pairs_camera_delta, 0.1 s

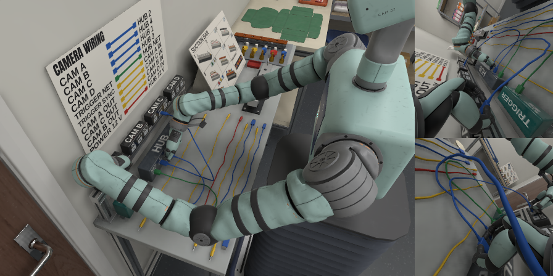R -132 69 1038, -22 64 73, -33 66 -68, 6, tips 15 26 90, 15 51 91, 6 38 53. L -257 116 841, -26 59 77, -37 67 -64, 3, tips 15 -28 91, 17 -49 91, 6 -38 53. Base. Camera 829, 0 -70 -72

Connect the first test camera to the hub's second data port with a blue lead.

R: position x=-1 y=-1 z=+2 rotation rx=+0.0 ry=-2.0 rz=-2.2 grip=-6 thumb thumb_x=+2 thumb_y=+20 thumb_z=-11 index index_x=+4 index_y=-18 index_z=-12 middle middle_x=+0 middle_y=+0 middle_z=+0 | L: position x=+0 y=-1 z=+1 rotation rx=+0.0 ry=+0.4 rz=+0.3 grip=-3 thumb thumb_x=+2 thumb_y=-20 thumb_z=-12 index index_x=+3 index_y=+18 index_z=-13 middle middle_x=+0 middle_y=+0 middle_z=+0 | base forward=+0 left=+0 turn_left=+0.0
